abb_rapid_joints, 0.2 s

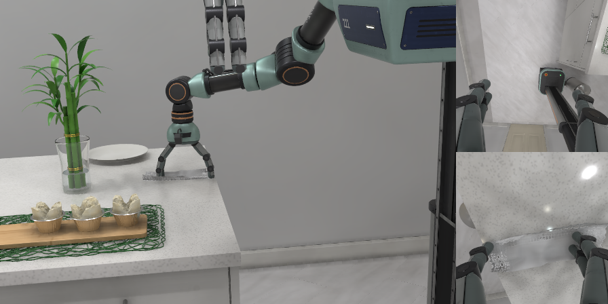R joints 10 44 63 44 -80 -8, 427 -574 925, 1 0 -100, 98 -18 0, 124, tips 0 -71 145, 12 71 146, -12 68 146. L joints -6 142 117 -43 63 -72, 410 362 1343, 0 0 -100, 0 -100 0, 126, tips 0 75 145, 12 -74 147, -12 -74 147. Torso joints 906. Camera 485 1097 1415, -10 -96 -25, -99 12 -4
T_ROB_R: MoveAbsJ [9.9,43.8,63.3,44.0,-80.2,-7.8], vmax, fine, tool0;
T_ROB_R: g_MoveTo 123.9;
T_ROB_R: Set_thumb [0.0,-71.3,144.7];
T_ROB_R: Set_index [11.5,71.3,145.6];
T_ROB_R: Set_middle [-11.5,68.1,146.4];
T_ROB_L: MoveAbsJ [-6.4,142.2,117.4,-43.3,62.7,-71.5], vmax, fine, tool0;
T_ROB_L: g_MoveTo 126.1;
T_ROB_L: Set_thumb [0.0,75.1,145.4];
T_ROB_L: Set_index [11.5,-74.1,146.5];
T_ROB_L: Set_middle [-11.5,-74.1,146.5];
Set_torso [905.8];

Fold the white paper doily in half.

T_ROB_R: MoveAbsJ [11.1,43.1,61.4,43.3,-80.3,-8.7], vmax, fine, tool0;
T_ROB_R: g_MoveTo 106.7;
T_ROB_R: Set_thumb [0.0,-66.7,145.3];
T_ROB_R: Set_index [11.5,68.5,146.4];
T_ROB_R: Set_middle [-11.5,66.8,146.3];
T_ROB_L: MoveAbsJ [-6.5,142.7,117.3,-42.8,62.5,-71.7], vmax, fine, tool0;
